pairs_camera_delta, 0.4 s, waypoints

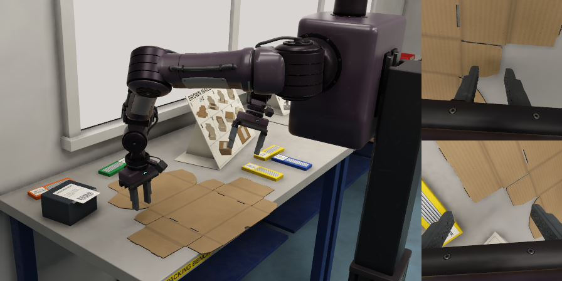R 117 27 1678, -28 96 6, -81 -20 -54, 110. L -201 180 1391, 2 90 43, -63 35 -69, 36. Base. Camera 737, 4 -93 -36

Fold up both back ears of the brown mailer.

R: position x=-83 y=+38 z=-34 rotation rx=+12.6 ry=-15.0 rz=-11.5 | L: position x=+0 y=+0 z=-1 rotation rx=+0.0 ry=-0.1 rz=+0.0 | base forward=+0 left=+0 turn_left=+0.0
